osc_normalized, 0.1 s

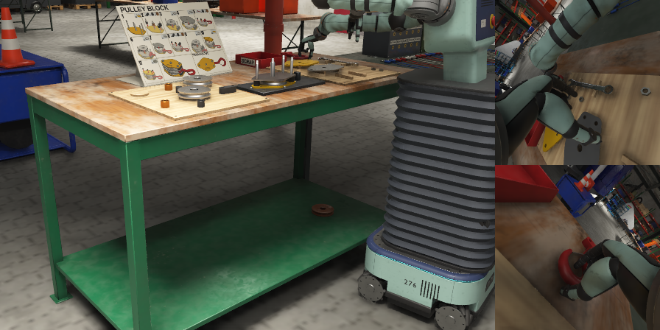R 743 -163 866, 13 -1 -99, 99 -7 13, 23, tips 13 15 105, 13 64 106, 5 37 62. L 436 -28 990, 0 0 -100, -75 66 0, 48, tips 13 2 104, 13 -81 105, 5 -36 63. Base. Camera -564 1888 1248, 58 -73 -35, -78 -63 1

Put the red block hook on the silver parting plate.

[-0.007, -0.024, -0.001, 0.000, 0.000, 0.000, 0.42, 0.000, 0.000, 0.000, 0.000, 0.000, 0.000, 0.000, 0.000, 0.000, 0.000, 0.000, 0.000, 0.000, 0.000, 0.000, -0.19, 0.000, 0.000, 0.000, 0.000, 0.000, 0.000, 0.000, 0.000, 0.000, 0.000, 0.000, 0.000]
